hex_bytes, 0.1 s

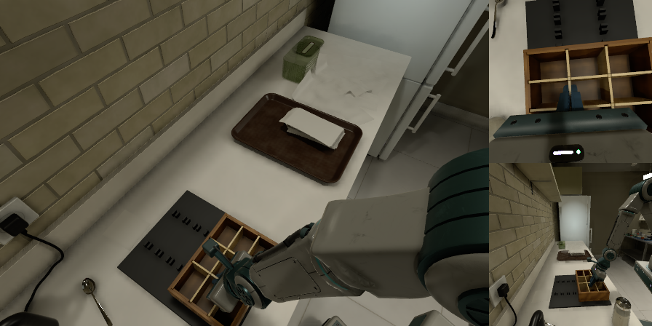R -50 679 187, -38 90 23, 54 1 84, 3. Camera 734, 1 78 62, 100 -1 0

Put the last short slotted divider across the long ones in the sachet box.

8007FC802800800800FFE
